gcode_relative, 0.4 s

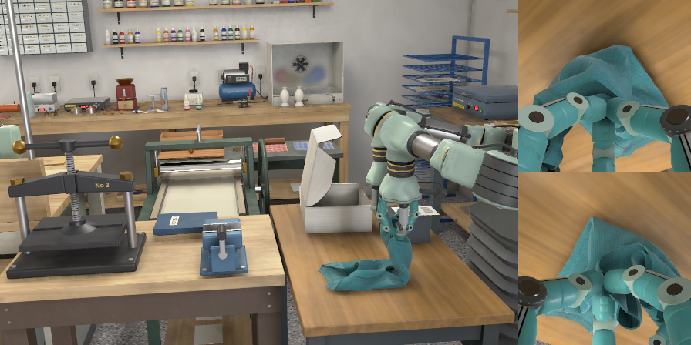R 466 -20 126, -4 8 -100, -10 99 9, 1, tips 0 -9 143, 8 3 143, -7 3 143. L 466 72 125, -4 -8 -100, 10 99 -9, 1, tips 0 9 144, 7 -2 143, -7 -5 143. Base. Camera 860 1265 622, -6 -96 -27, -100 7 -3

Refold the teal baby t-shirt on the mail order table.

T1 G91 G1 X25.7 Y-2.6 Z-2.1 A-0.9 B0.5 C0.7 S14.1
T2 G91 G1 X26.1 Y7.2 Z-2.3 A1.2 B0.3 C-0.4 S15.1
